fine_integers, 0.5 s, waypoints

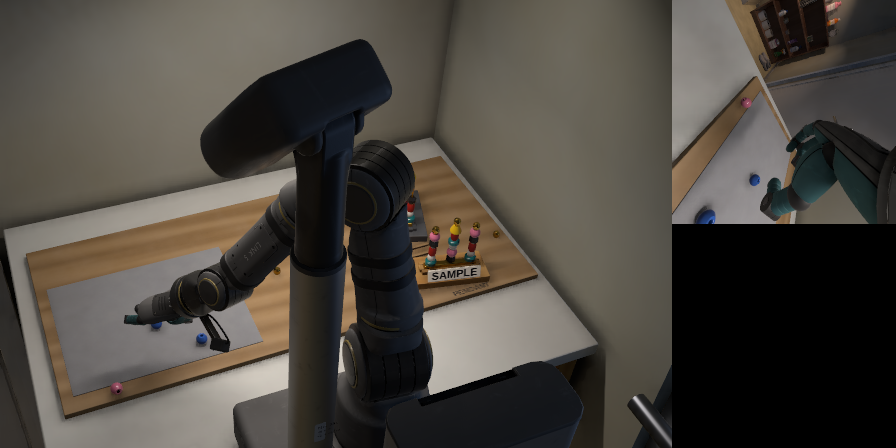R 360 248 100, 49 -13 -87, 28 96 2, 25, tips 13 13 91, 13 66 91, 6 36 62. Base. Camera -589 386 1160, 68 -31 -67, -38 -92 5
35995,24792,10038,3829,25904,-763,2545,1286,1310,9089,1319,6584,9119,552,3646,6206,0,0,0

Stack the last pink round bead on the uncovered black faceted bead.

31620,33404,6271,-2061,25148,684,2573,1292,1312,9092,1315,6588,9114,553,3647,6217,-15,-2,-1
